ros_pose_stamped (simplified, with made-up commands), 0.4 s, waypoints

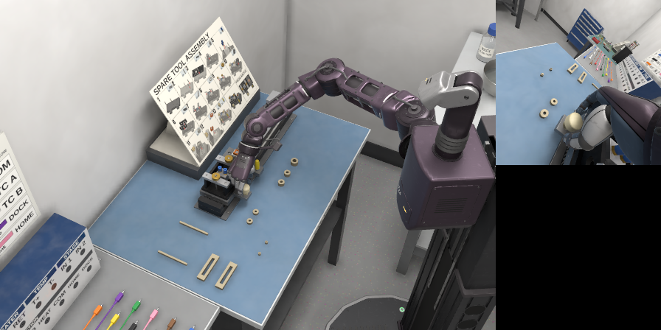R 507 -265 936, 0 0 -100, 51 86 0, 25, tips 12 13 104, 13 65 105, 5 36 63, -8 34 55, -18 33 50. Base. Camera 531 916 2391, -2 -66 -75, -100 5 -2
pose: {position: {x: 0.5067, y: -0.2649, z: 0.9358}, orientation: {x: -0.265, y: -0.964, z: 0.002, w: 0.001}}
gripper: {position: 0.0248}
thumb: {thumb_x: 0.0124, thumb_y: 0.0135, thumb_z: 0.1044}
index: {index_x: 0.0127, index_y: 0.0652, index_z: 0.1053}
middle: {middle_x: 0.0051, middle_y: 0.0365, middle_z: 0.0626}
ring: {ring_x: -0.0081, ring_y: 0.0339, ring_z: 0.0553}
little: {little_x: -0.0181, little_y: 0.0328, little_z: 0.0496}
base: {forward: 0.0000, left: 0.0000, turn_left: 0.000}

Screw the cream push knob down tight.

pose: {position: {x: 0.5069, y: -0.2646, z: 0.9354}, orientation: {x: -0.265, y: -0.964, z: 0.003, w: 0.000}}
gripper: {position: 0.0214}
thumb: {thumb_x: 0.0124, thumb_y: 0.0199, thumb_z: 0.1044}
index: {index_x: 0.0127, index_y: 0.0593, index_z: 0.1053}
middle: {middle_x: 0.0056, middle_y: 0.0363, middle_z: 0.0621}
ring: {ring_x: -0.0082, ring_y: 0.0332, ring_z: 0.0553}
little: {little_x: -0.0177, little_y: 0.0336, little_z: 0.0502}
base: {forward: 0.0001, left: 0.0000, turn_left: 0.000}
